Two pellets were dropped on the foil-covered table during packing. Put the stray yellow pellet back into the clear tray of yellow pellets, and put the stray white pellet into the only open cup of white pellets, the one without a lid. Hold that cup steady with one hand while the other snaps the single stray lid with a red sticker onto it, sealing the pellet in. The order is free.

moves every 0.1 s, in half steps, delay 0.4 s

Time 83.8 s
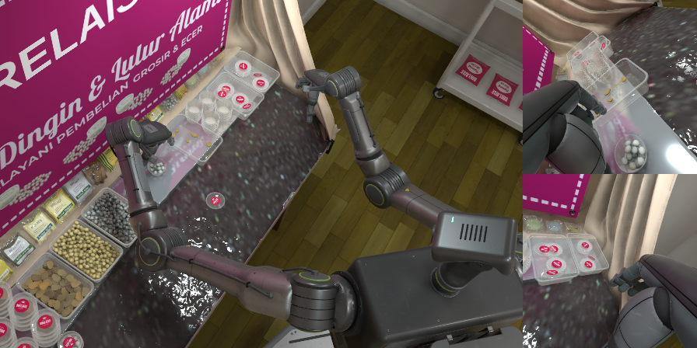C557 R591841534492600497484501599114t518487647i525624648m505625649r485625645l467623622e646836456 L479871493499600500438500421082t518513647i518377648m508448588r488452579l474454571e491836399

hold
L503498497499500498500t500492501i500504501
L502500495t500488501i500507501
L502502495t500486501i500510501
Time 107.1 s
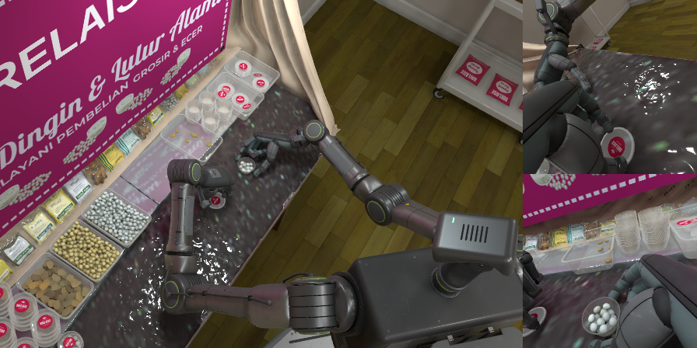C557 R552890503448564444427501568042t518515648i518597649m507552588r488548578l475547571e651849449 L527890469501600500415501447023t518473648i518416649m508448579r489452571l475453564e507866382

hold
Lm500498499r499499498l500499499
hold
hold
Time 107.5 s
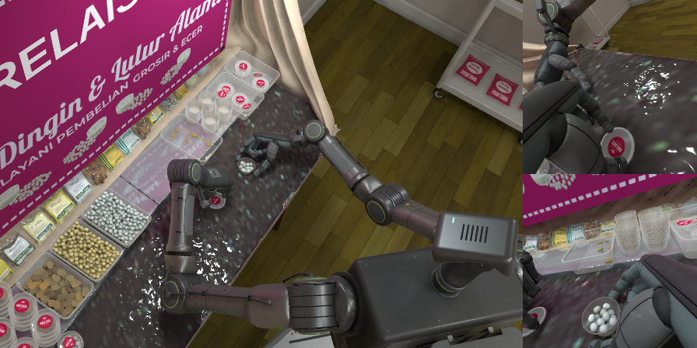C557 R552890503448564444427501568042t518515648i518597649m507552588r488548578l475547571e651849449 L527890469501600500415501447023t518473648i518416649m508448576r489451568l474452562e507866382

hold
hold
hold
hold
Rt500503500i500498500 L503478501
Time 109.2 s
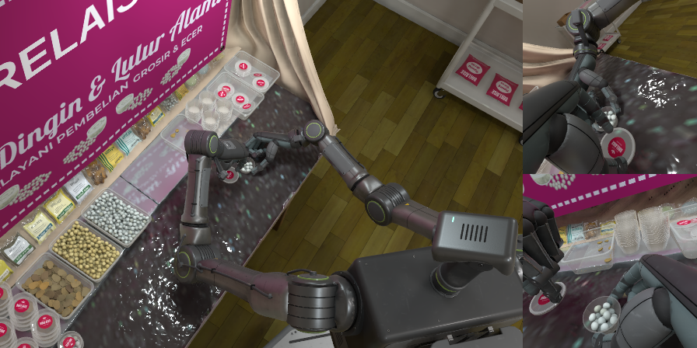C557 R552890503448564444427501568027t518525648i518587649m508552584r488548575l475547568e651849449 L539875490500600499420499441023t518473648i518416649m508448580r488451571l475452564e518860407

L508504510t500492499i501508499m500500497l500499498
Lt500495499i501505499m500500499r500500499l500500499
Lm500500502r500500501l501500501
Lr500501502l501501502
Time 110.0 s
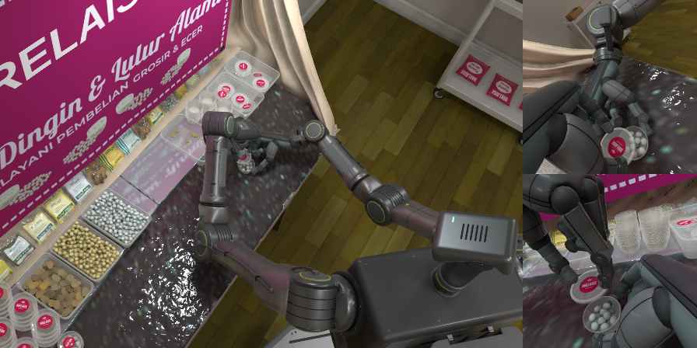C557 R552890503448564444427501568027t518525648i518587649m508552581r488549572l474548565e651849449 L546874503500600500422500437024t518473648i518416649m508447578r488450569l474451562e526858416

hold
hold
hold
hold
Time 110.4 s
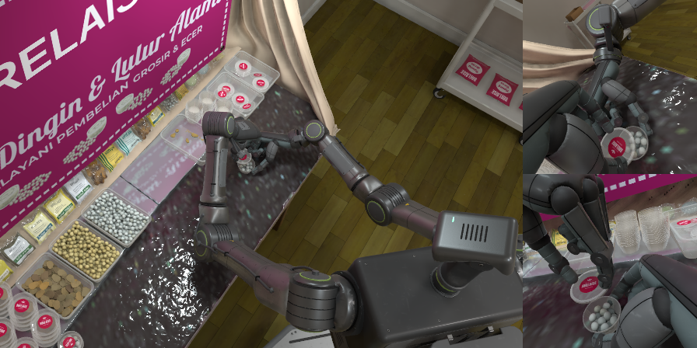C557 R552890503448564444427501568027t518525648i518587649m508552581r488549572l474548565e651849449 L546874503500600500422500437023t518473648i518416649m508448580r488451572l475452565e526858416

hold
hold
hold
hold
hold
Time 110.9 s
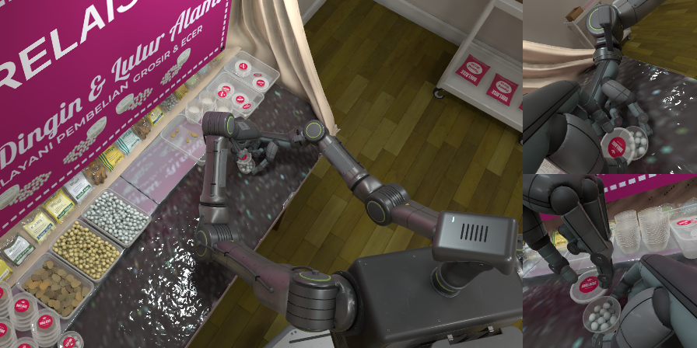C557 R552890503448564444427501568027t518525648i518587649m508552581r488549572l474548565e651849449 L546874503500600500422500437023t518473648i518416649m508448580r488451572l475452565e526858416

hold
hold
hold
L511506495
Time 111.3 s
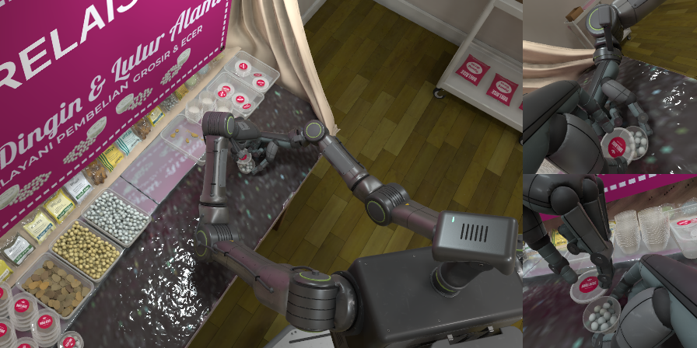C557 R552890503448564444427501568027t518525648i518587649m508552581r488549572l474548565e651849449 L546874503500600500422500437023t518473648i518416649m508448580r488451572l475452565e526858416

L520516496
L528530495
L530538494
L524538495
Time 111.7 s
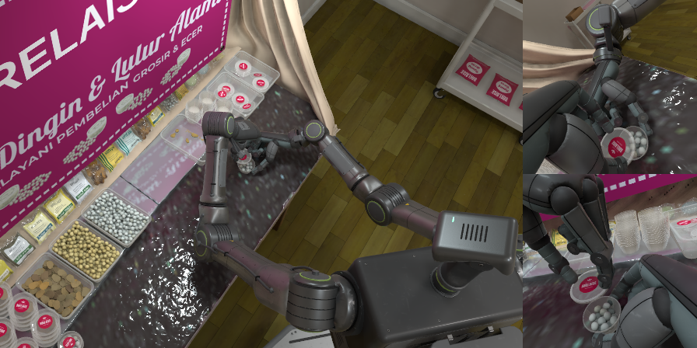C557 R552890503448564444427501568027t518525648i518587649m508552581r488549572l474548565e651849449 L546874503500600500422500437023t518473648i518416649m508448580r488451572l475452565e526858416

L516532496
hold
hold
L501502497
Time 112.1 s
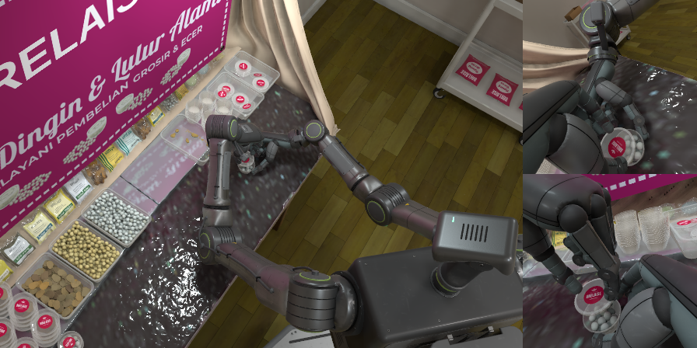C557 R552890503448564444427501568027t518525648i518587649m508552581r488549572l474548565e651849449 L550878502500600500422500437023t518473648i518416649m508448580r488451572l475452565e530862414

hold
hold
hold
hold
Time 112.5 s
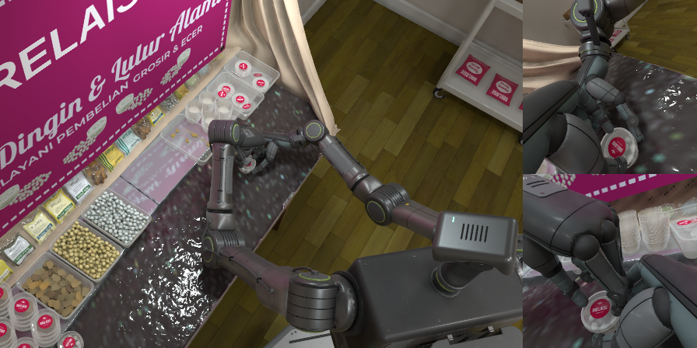C557 R552890503448564444427501568027t518525648i518587649m508552581r488549572l474548565e651849449 L551882502500600500422500437023t518473648i518416649m508448580r488451572l475452565e531863413

hold
hold
hold
L502498499
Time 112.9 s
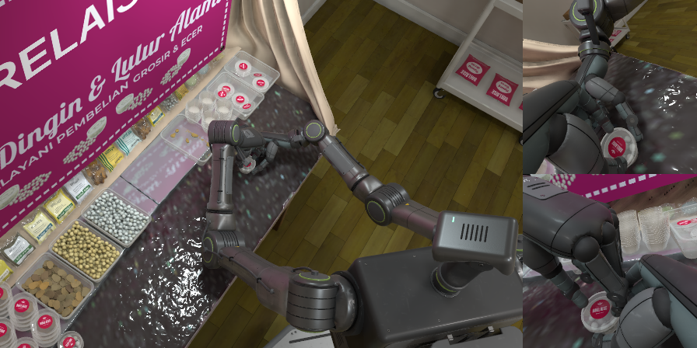C557 R552890503448564444427501568027t518525648i518587649m508552581r488549572l474548565e651849449 L551882502500600500422500437023t518473648i518416649m508448580r488451572l475452565e531863413

L504502498
L504504498
L504506498
L502506499
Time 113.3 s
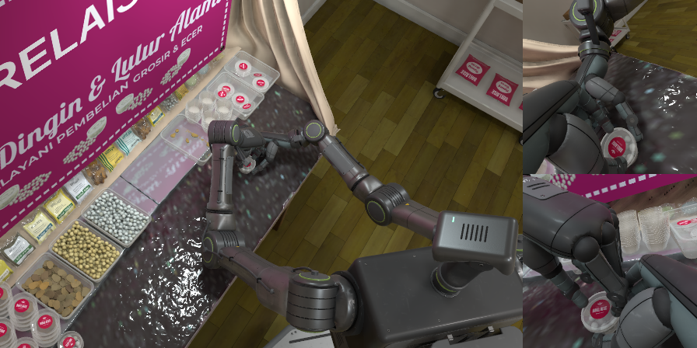C557 R552890503448564444427501568027t518525648i518587649m508552581r488549572l474548565e651849449 L551882502500600500422500437023t518473648i518416649m508448580r488451572l475452565e531863413

L502508499
L502508499
L502510499500498500500
L502498499500500500500t500492499i500506499r500500499l500500499
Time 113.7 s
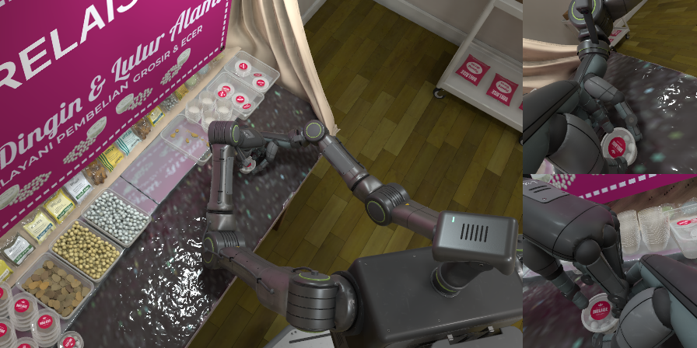C557 R552890503448564444427501568027t518525648i518587649m508552581r488549572l474548565e651849449 L551883502500600500422500437023t518474648i518417649m508448580r488451572l475452565e532864413

Li500506499m500499499r500499498l500499499
L501496497500500500500m500499498l500499498
L502498499r500499498
R503498497
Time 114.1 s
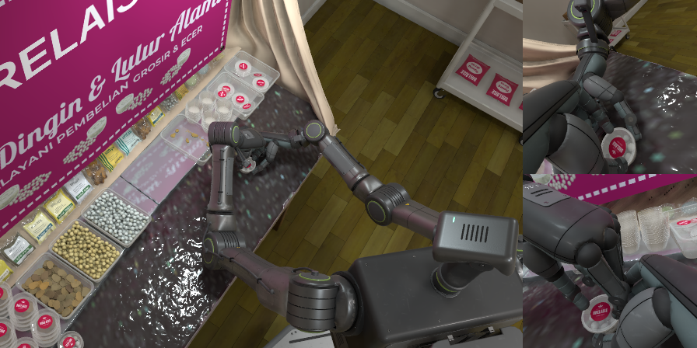C557 R552890503448564444427501568027t517525648i518587649m508552581r488549572l474548565e651849449 L551883502500600500422500437024t518474648i518418649m508448580r488451572l475452565e532864413

L502498499
Li501507499m500500499
Lt500491498m500500498r499500499l500500499
Li501508498
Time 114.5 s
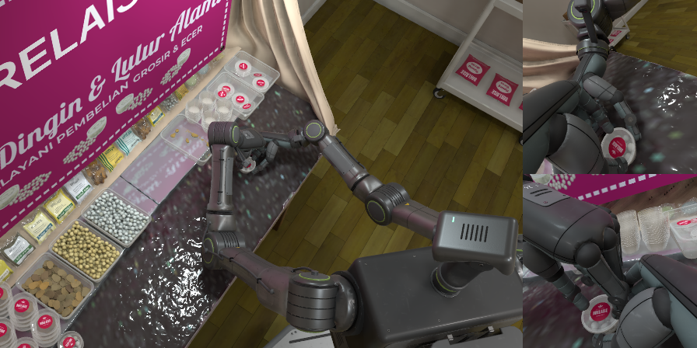C557 R552890503448564444427501568027t517525648i518587649m508552581r488549572l474548565e651849449 L551883502500600500422500437024t518474648i518417649m508447578r488450569l474451563e531864413

Lr500499498l500499499
hold
Lm500499499
R503496497
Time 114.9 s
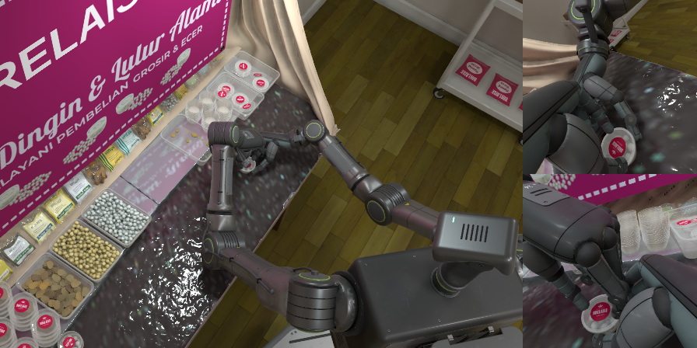C557 R552890503448564444427501568027t517525648i518587649m508552581r488549572l474548565e651849449 L551883502500600500422500437024t518474648i518417649m508447577r488450569l474451562e531864413

hold
hold
hold
hold
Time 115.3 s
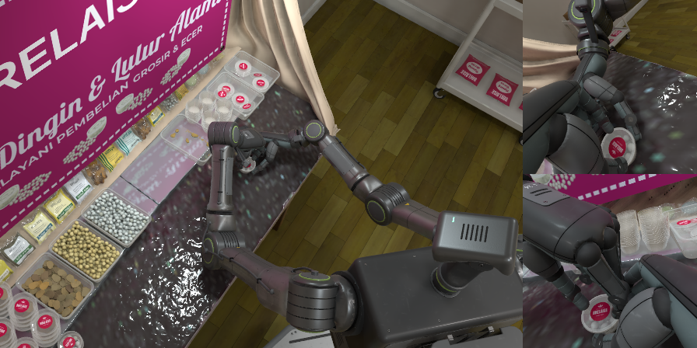C557 R552890503448564444427501568027t517525648i518587649m508552581r488549572l474548565e651849449 L551883502500600500422500437024t518474648i518417649m508447576r488449567l474450562e531864413

hold
hold
hold
hold
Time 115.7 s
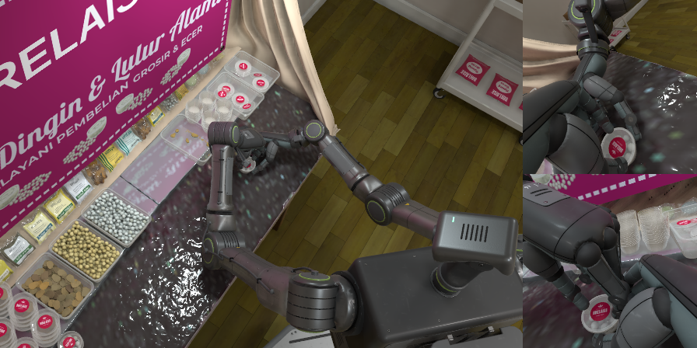C557 R552890503448564444427501568027t517525648i518587649m508552581r488549572l474548565e651849449 L551883502500600500422500437024t518474648i518417649m508446575r488449567l474450562e531864413

hold
hold
hold
hold
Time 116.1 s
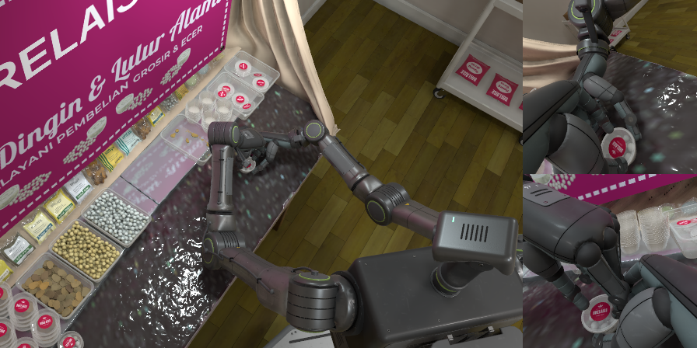C557 R552890503448564444427501568027t517525648i518587649m508552581r488549572l474548565e651849449 L551883502500600500422500437024t518474648i518417649m508446575r488449567l474450562e531864413

hold
Rt500498500i500501500m500500502r500500502l500500502
Rt500491500i500508500m500500503
Rt500488500i500511500r500501504
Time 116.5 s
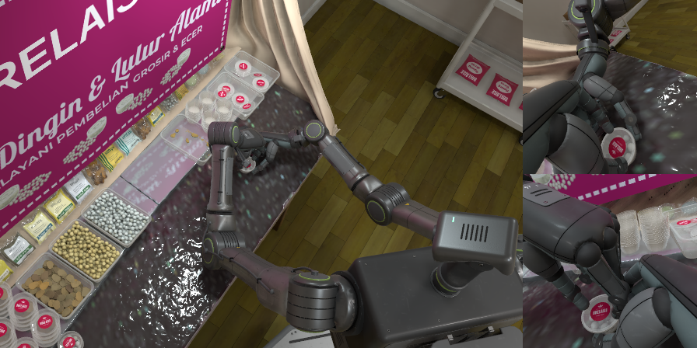C557 R552890503448564444427501568027t517525648i518587649m508552581r488549572l474548565e651849449 L551883502500600500422500437024t518474648i518417649m508446575r488449567l474450562e531864413

Ri500510500m500500503r500500502l500500502
Rm500500504r500500502l500500502
Rm500500505r500499502l500500502
Rm500500505
Rm500500505r500499502
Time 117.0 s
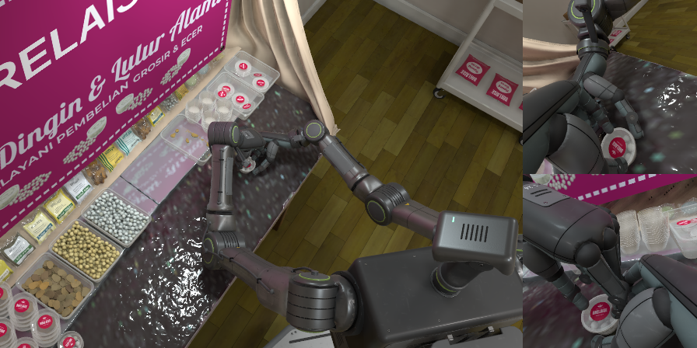C557 R552890504448564444427501568040t517516648i518596649m508552583r488549575l474548567e651849449 L551883502500600500422500437025t518474648i518418649m508446575r488449567l474450562e531864413

Rm500501504l501499501
hold
hold
R506494500
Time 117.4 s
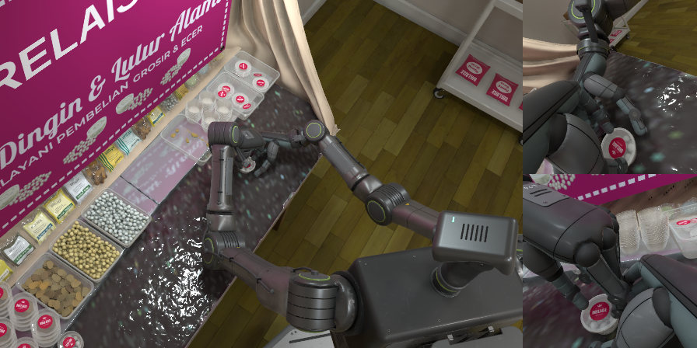C557 R552890503448564444427501568045t517513648i518599649m508552588r488548578l474548570e651849449 L551883502500600500422500437025t518474648i518418649m508446575r488449567l474450562e531864413

R514486507m499500499
R525476518 L501488497
R536464524m500499497 L497464497
R543454526 L488436496500498500500m500500499r499500499l500500499
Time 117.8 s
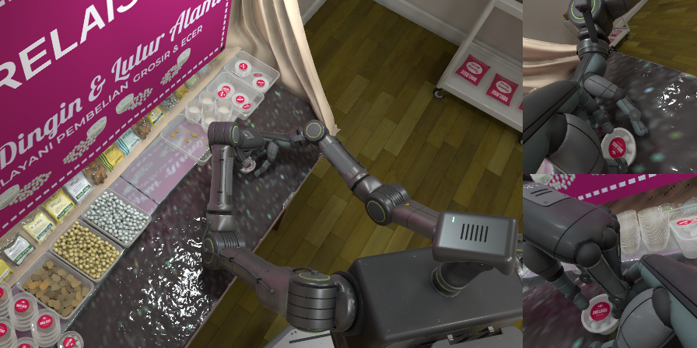C557 R552890503448564444427501568045t517513648i518599649m508553592r489548579l475547570e651849449 L551883502500600500422500437025t518474648i518418649m508446575r488449567l474450562e532864413

R548448517 L463420494500496500500t500493499i500504499m500501500r499500500l501500500
R549442510 L433418489500492500500t500494499m500501503r500501502l501501501
R550440501 L401428484500490500500m500501504r500501503l501501503
R546442496 L378442483500490500500m500501504r500501503l501501503
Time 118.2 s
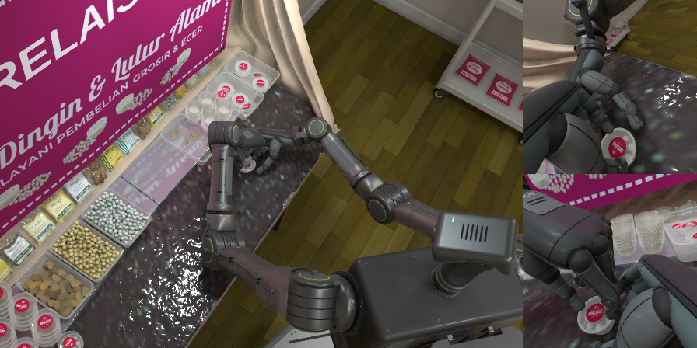C557 R556886507448564444427501569045t517513648i518599649m507552590r489548579l475547570e653849451 L551881502500600500422500437025t518474648i518417649m508446575r488449567l474450562e530862414

R538450493 L364456480500488500500r500501502l501501502
R530462494 L358466480500488500500
L355476479500486500500
L353484478500486500500
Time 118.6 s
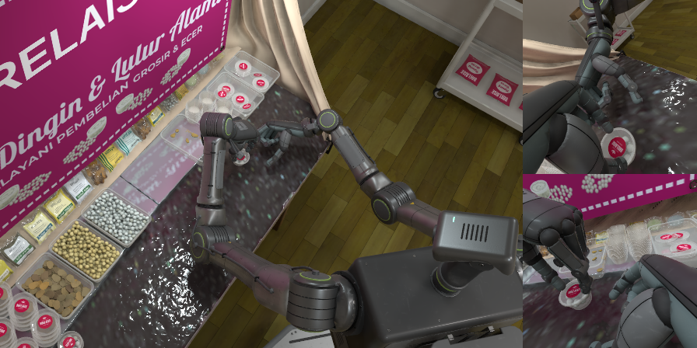C557 R563878509448564444427501569045t517513648i518599649m507552589r489548579l475547570e658852451 L540869500500600500425500434024t518474648i518417649m508447578r488450569l474451563e517855413

L353492478500486500500
L353500478500486500500
L357512479499486503500t500493499i501506499
L366526479501486502500t500492499i501507499
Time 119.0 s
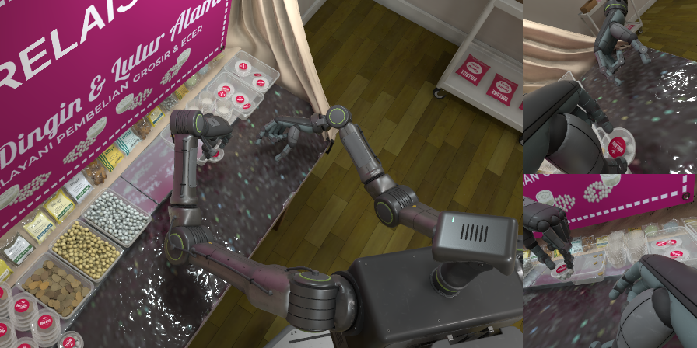C557 R567873508448564444427501569045t517513648i518599649m507552589r489548579l475547570e660854451 L521864498500600500429500430023t518474648i518417649m508448579r488451571l475452564e506848408

L385548482501488502500i501508499m500499499r500499498l500499499
L410564485t500491499i501509499m500499497l500499498
L444570490r500499497
L474560494m500499497r500499497l500499498
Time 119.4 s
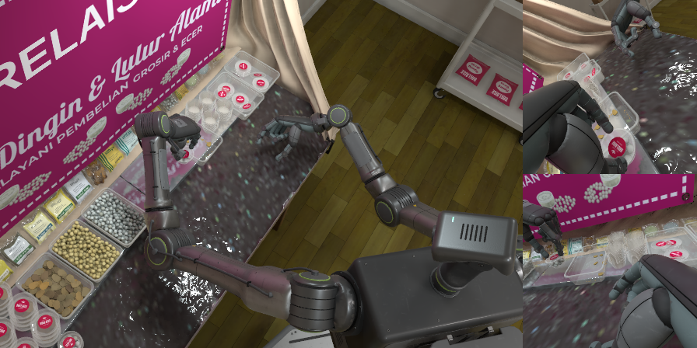C557 R567872508448564444427501569045t517513648i518599649m507552589r489548579l475547570e660853451 L495865494501600500435500424023t518473648i518417649m508448579r488451571l475452564e493839400

L492538497501498502500l500499498
Li501508498
Lt500494499i500505499l501500500
Lt500495499m500501502r500501502l501501502
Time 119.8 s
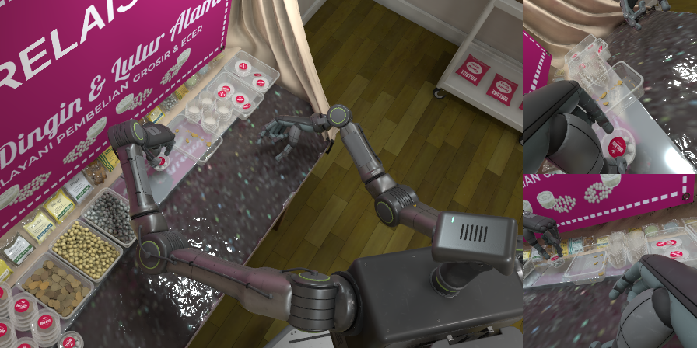C557 R567872508448564444427501568045t517513648i518599649m507552589r489548579l475547570e660853451 L480875492501600500438501421023t518473648i518417650m508447577r488450569l474451563e491839398

Lm500501504r500501503l501501503
Li501504499r500501504l501501503
Lm500501503
hold
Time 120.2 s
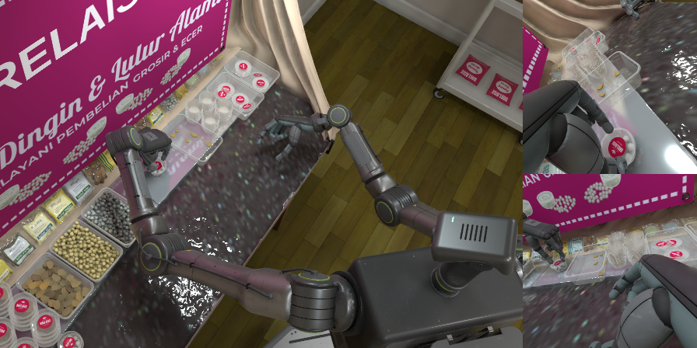C557 R567872508448564444427501568045t517513648i518599649m507552589r489548579l475547570e660853451 L480878491501600500439500421024t518473648i517417649m508446575r488449567l474450561e492840397

hold
hold
hold
hold
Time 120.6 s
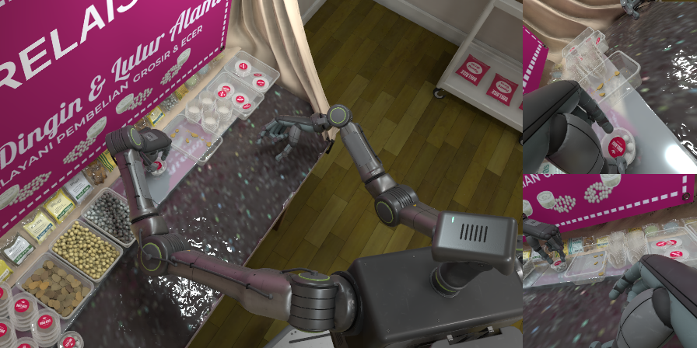C557 R567872508448564444427501568045t517513648i518599649m507552589r489548579l475547570e660853451 L480879492500600500439500421023t518473648i518416649m508448580r488450571l475452564e492840397

hold
hold
Lt500497499i500504499m500500502r500501501l501500501
Lt500501500i500499500m500500503r500501503l500500502
